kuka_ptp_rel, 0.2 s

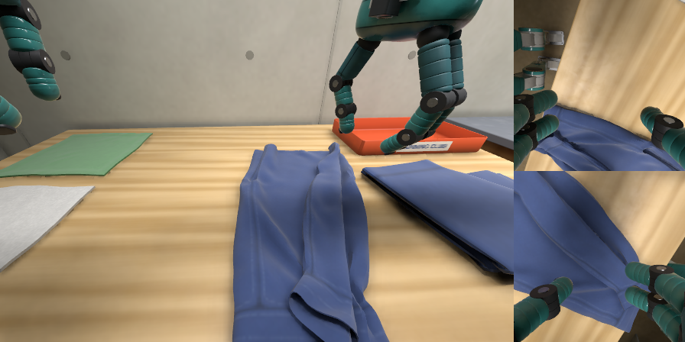R joints 78 76 -62 128 -85 89 58, 351 -230 186, 0 -1 -100, -98 -19 0, 44, tips 0 -31 146, 12 30 147, -12 29 147. L joints 117 53 -93 113 112 -75 -98, 375 76 242, 0 0 -100, 100 5 0, 69, tips 0 44 146, 12 -43 147, -12 -42 146. Torso joints 486. Base. Head -20 32. Camera 192 -31 264, 80 -29 -53, -34 -94 0

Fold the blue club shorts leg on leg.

R: PTP_REL {A1 -0.95, A2 -3.25, A3 -1.32, A4 0.03, A5 -2.14, A6 -0.04, A7 -5.02}
R: GRIP(44.9)
L: PTP_REL {A1 -0.02, A2 0.02, A3 -0.01, A4 -0.02, A5 0.00, A6 0.00, A7 -0.05}
L: GRIP(69.8)
